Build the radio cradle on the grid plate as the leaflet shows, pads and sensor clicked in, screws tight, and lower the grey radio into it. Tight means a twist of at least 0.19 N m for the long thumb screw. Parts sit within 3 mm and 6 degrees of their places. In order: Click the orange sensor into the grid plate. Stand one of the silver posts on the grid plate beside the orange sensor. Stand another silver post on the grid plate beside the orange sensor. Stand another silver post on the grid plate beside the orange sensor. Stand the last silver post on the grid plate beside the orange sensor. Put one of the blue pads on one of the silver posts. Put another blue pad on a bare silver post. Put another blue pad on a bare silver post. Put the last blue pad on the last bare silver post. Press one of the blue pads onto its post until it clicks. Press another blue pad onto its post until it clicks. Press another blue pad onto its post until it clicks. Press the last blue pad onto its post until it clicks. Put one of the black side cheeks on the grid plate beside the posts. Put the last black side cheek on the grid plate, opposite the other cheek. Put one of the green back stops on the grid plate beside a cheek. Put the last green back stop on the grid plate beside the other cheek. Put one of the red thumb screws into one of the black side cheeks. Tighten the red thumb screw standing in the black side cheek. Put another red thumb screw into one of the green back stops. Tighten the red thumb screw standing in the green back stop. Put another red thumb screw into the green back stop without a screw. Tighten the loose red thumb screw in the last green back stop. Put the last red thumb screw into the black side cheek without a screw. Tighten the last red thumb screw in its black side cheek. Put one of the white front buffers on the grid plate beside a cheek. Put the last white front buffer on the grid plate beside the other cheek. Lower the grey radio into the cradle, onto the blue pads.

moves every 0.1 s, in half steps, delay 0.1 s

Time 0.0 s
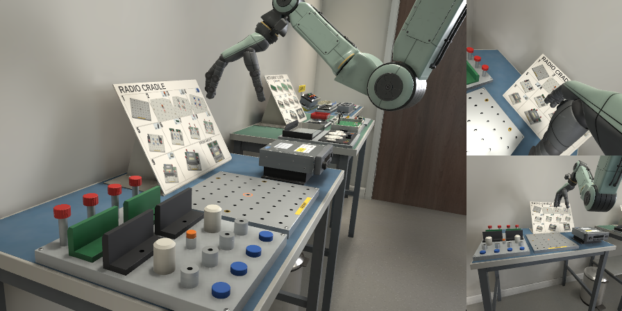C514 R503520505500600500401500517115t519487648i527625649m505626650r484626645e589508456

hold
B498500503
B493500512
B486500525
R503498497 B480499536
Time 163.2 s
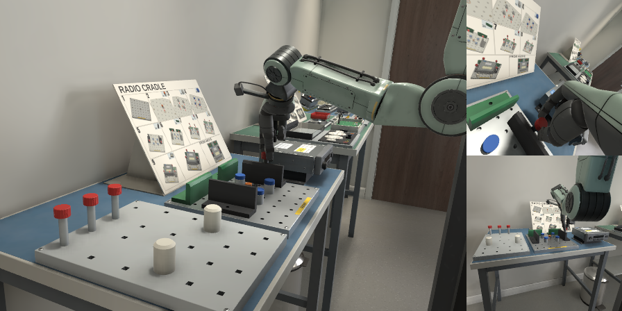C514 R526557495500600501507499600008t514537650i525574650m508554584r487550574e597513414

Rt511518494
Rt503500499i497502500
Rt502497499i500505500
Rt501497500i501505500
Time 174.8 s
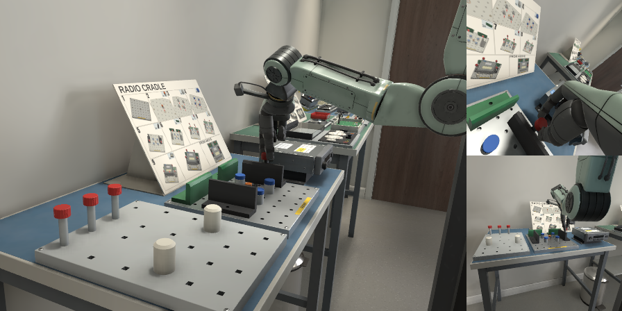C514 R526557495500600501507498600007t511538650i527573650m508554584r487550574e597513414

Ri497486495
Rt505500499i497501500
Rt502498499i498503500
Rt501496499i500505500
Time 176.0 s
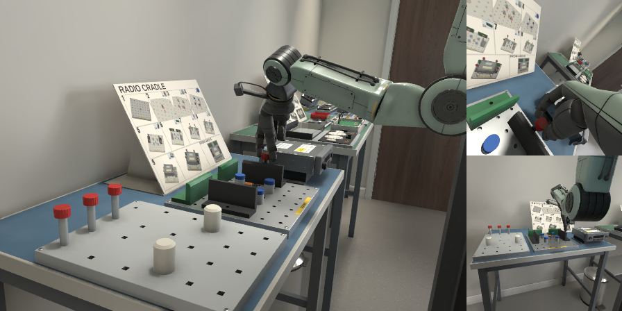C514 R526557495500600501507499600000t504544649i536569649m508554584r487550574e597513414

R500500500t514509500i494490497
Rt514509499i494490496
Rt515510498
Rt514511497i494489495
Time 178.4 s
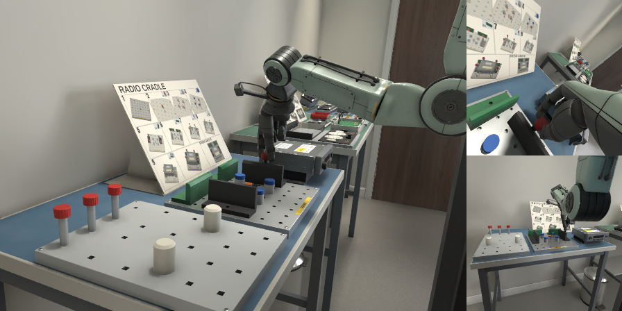C514 R526557495500600501507499600002t508542650i533571650m508554584r487550574e597513414

Rt514513496i494488495
Rt513515495i495487495
Rt513516495i496486495
Ri497485495
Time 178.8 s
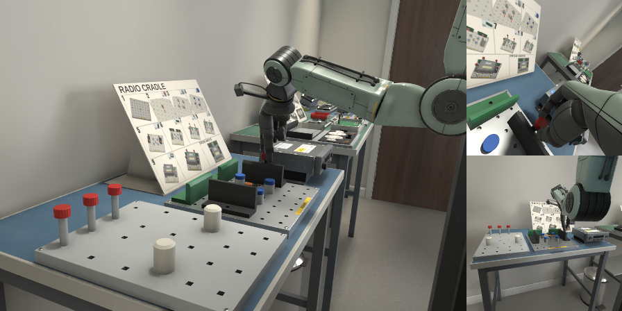C514 R526557495500600501507499600008t515537650i525574650m508554584r487550574e597513414

Rt504500500i497501500
Rt502498499i498504500
Rt501497499i500505500
Rt497498500i503503500
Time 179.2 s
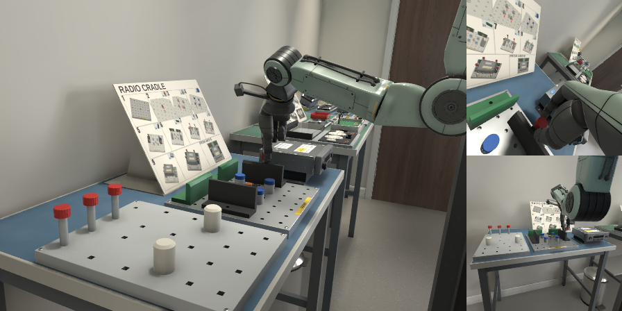C514 R526557495500600501507499600013t519534649i521578650m508554584r487550574e597513414

Rt491501500i509500500
Rt486505500i514495500
Rt486509500i513492500
Rt493509500i507492500
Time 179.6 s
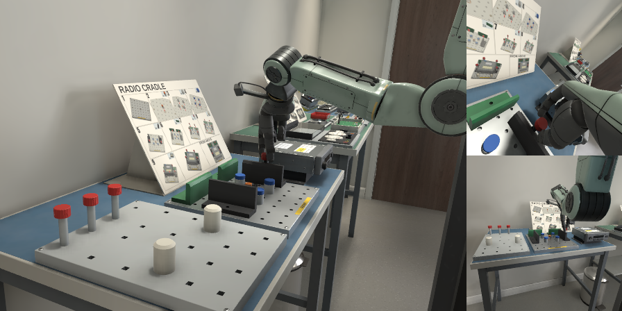C514 R526557495500600501507499600010t507536649i534577650m508554584r487550574e597513414

Rt503511499i499490498
Rt511514498i493486496
Rt512515498i492486495
R500500500t513508499i494490496
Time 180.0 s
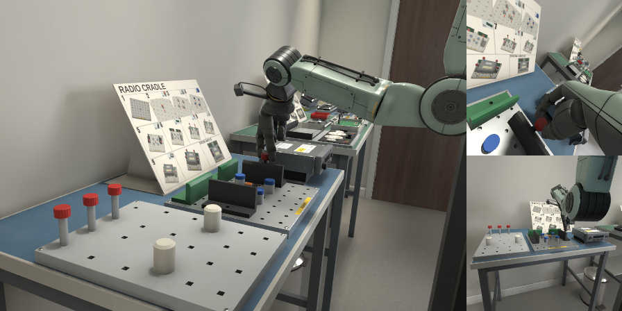C514 R526557495500600501507499600000t505545649i535569650m508554584r487550574e597513414

Ri495490496
Rt515509498i495490496
Rt514510497i494489495
Rt514512496i494488495
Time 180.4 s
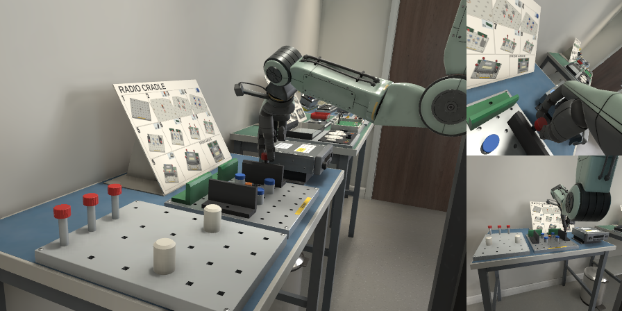C514 R526557495500600501507499600002t509541650i532571650m508554584r487550574e597513414

Rt513514495i494487494
Rt513515495i495486495
Rt512517495i496486495
hold
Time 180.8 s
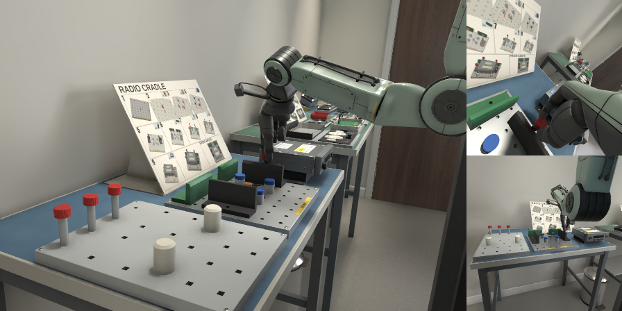C514 R526557495500600501507499600008t515537649i524575650m508554584r487550574e597513414

Rt503499500i498503500
Rt501496499i500505500
R497500501t499496500i501505500
Rt494499500i507502500
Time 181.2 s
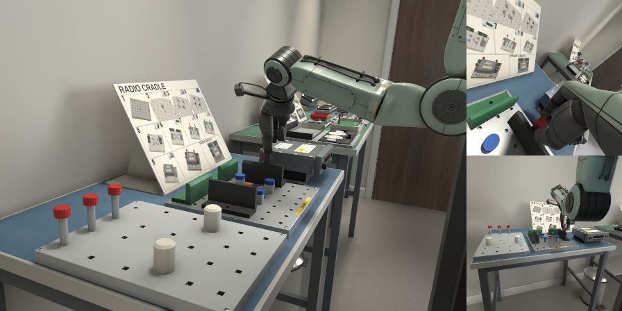C514 R526557495500600501507499600013t519534649i521579650m508554584r487550574e597513414

Rt487503500i512497500
Rt485508500i514493500
Rt490509500i510492500
Rt499511499i502491498
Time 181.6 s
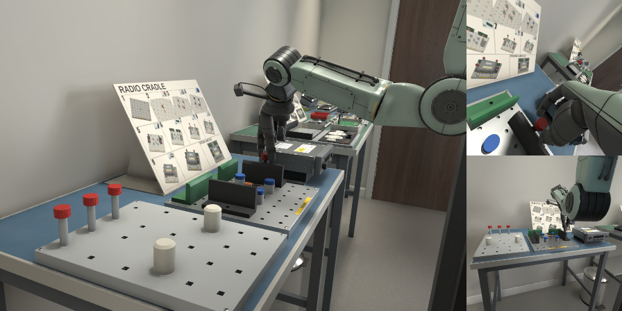C514 R525557495500600501507499600008t504537650i536575650m508554584r487550574e597513414

Rt508514499i495487497
Rt512515498i492485495
Rt514509499i494490497
hold
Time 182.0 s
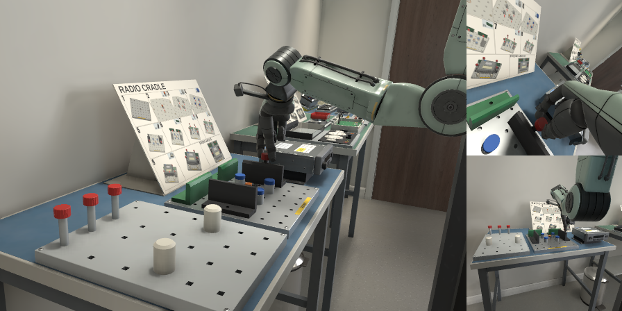C514 R525557495500600501507499600000t505545649i534569650m508554584r487550574e597513414

Rt514509498i495490496
Rt513511497i494489495
Rt514512496i494489495
Rt514513496i494488495
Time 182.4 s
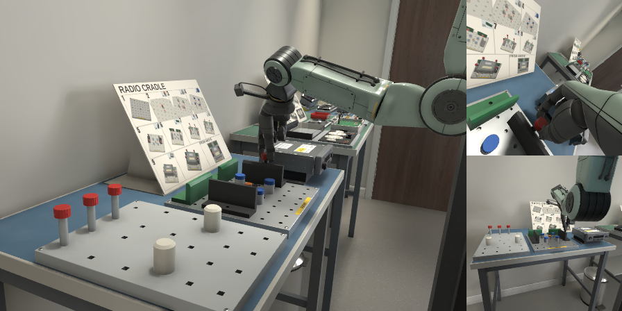C514 R526557495500600501507499600004t510540650i531572650m508554584r487550574e597513414

Rt513515495i494487495
Rt512517495
Rt511518494i498486495
Rt503500499i498502500
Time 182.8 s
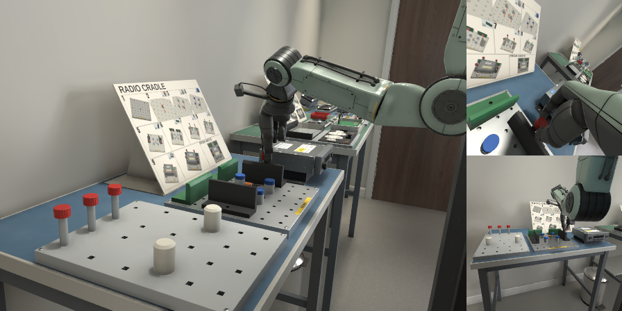C514 R526558495500600501507499600009t517536650i522574650m508554584r487550574e597513414

Rt502497499i499505500
Rt501497500i500505500
Rt496498500i504503500
Rt489502500i510499500
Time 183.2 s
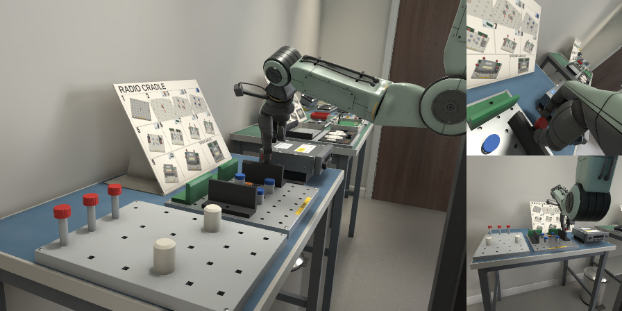C514 R525557495500600501507499600015t519533649i521580650m508554584r487550574e597513414

Rt485506500i514494500
Rt487509500i513492500
Rt495509499i505492499
Rt505512499i497489498
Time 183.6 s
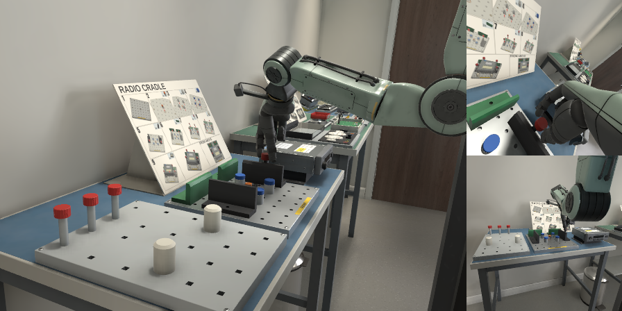C514 R525557495500600501507499600005t502539650i538573650m508554584r487550574e597513414

Rt512515498i493485496
Rt515510500i494489497
Rt514509499
Ri494490496
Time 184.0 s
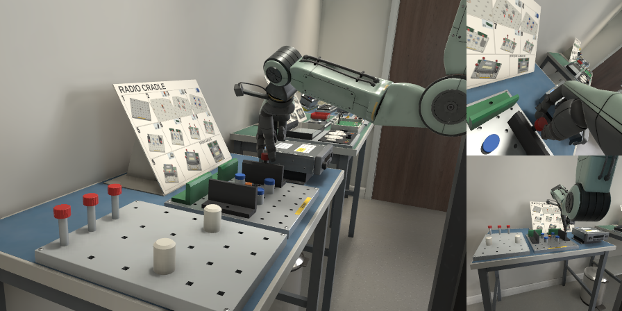C514 R526557495500600501507499600000t506543649i535569650m508554584r487550574e597513414

Rt514511497i494490495
Rt514512497i493489495
Rt515513496i493488495
Rt514514496i494487495
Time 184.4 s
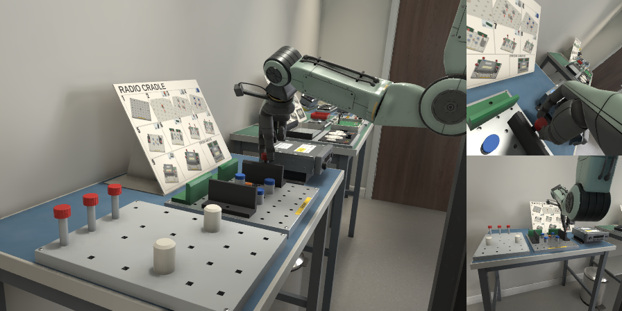C514 R526557495500600501507499600004t510540649i529572650m508554584r487550574e597513414

Rt514516495i496487495
Ri498486495
Rt504500499i497501500
Rt501498499i498503500
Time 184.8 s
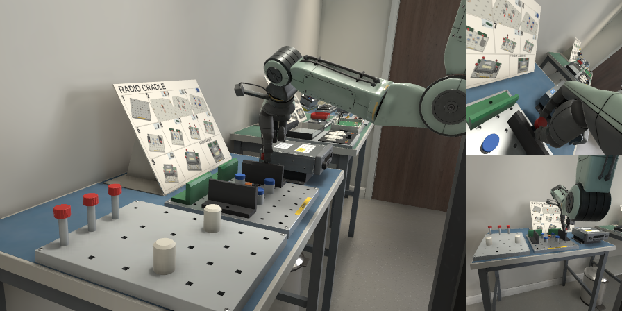C514 R526557495500600501507499600009t518536650i522575650m508554584r487550574e597513414

Rt501496499i499505499
Rt499498500i502504500
Rt493500500i508501500
Rt486505500i513496500
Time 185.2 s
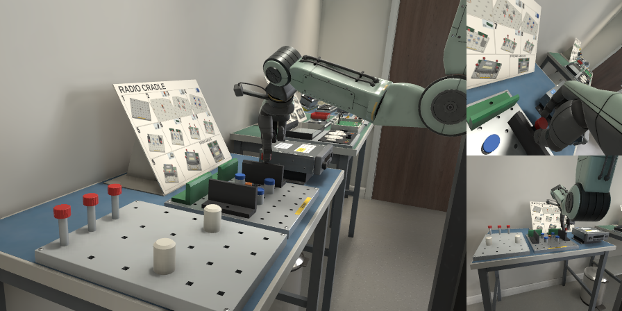C514 R525557495500600501507499600015t516533649i524580650m508554584r487550574e597513414

Rt485508500i514492500
Rt491509500i509492500
Rt501511499i501490498
Rt510514498i494486496
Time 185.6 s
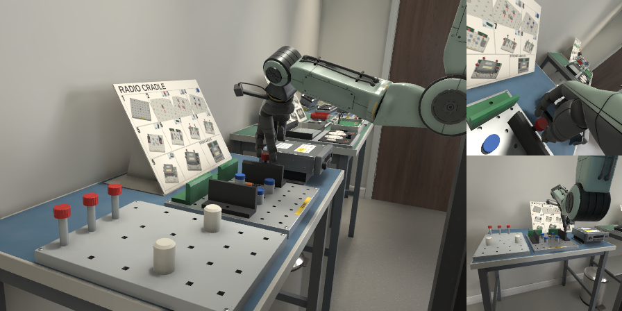C514 R525557495500600501507499600003t502541649i538572650m508554584r487550574e597513414

Rt513515498i492485495
Rt514509500i494490497
Rt514509499i494490496
Rt514510498i494490496
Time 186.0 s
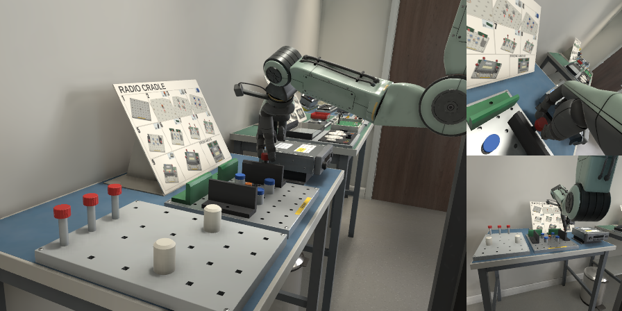C514 R526557495500600501507499600000t506542650i534569650m508554584r487550574e597513414

Rt514511497i493490495
Rt514513496i493489495
Rt515514496i494488495
Rt514516495i495487495
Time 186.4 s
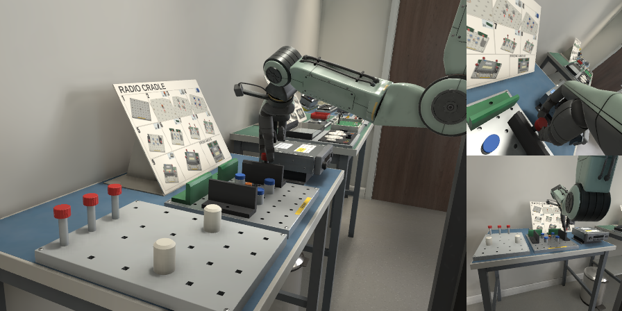C514 R526557495500600501507499600006t511538650i528573650m508554584r487550574e597513414

Rt513517495
hold
Rt502500499i498502500
Rt501497499i499505500
